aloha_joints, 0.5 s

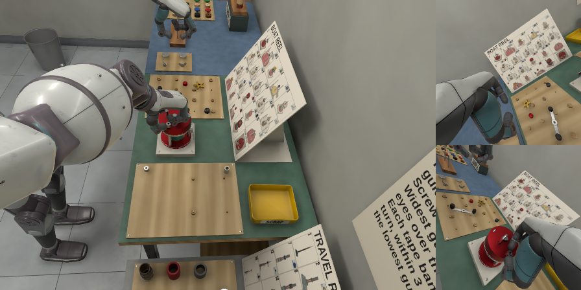R joints 94 42 -115 116 35 -46 67, 593 -45 107, 2 -2 -100, 84 54 0, 8, tips 24 37 133, 26 77 135, 8 54 92. L joints 60 68 -65 121 42 -64 58, 606 304 188, 0 -1 -100, -100 0 0, 13, tips 24 -35 134, 26 -81 135, 9 -54 93. Torso joints 559. Base. Camera 643 -603 728, 11 62 -78, 99 -7 8
[1.040, 1.189, -1.130, 2.112, 0.726, -1.125, 1.010, 0.11, 0.024, -0.035, 0.134, 0.026, -0.081, 0.135, 0.009, -0.054, 0.093, 1.634, 0.730, -2.003, 2.016, 0.607, -0.807, 1.174, 0.06, 0.024, 0.037, 0.133, 0.026, 0.077, 0.135, 0.008, 0.054, 0.092, 0.559, 0.000, 0.000, 0.000]

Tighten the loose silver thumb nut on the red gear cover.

[1.041, 1.189, -1.130, 2.111, 0.727, -1.125, 1.009, 0.11, 0.024, -0.034, 0.133, 0.026, -0.082, 0.135, 0.009, -0.054, 0.092, 1.636, 0.736, -2.004, 2.011, 0.623, -0.775, 1.154, 0.00, 0.026, 0.060, 0.123, 0.030, 0.058, 0.125, 0.008, 0.054, 0.089, 0.559, 0.000, 0.000, 0.000]
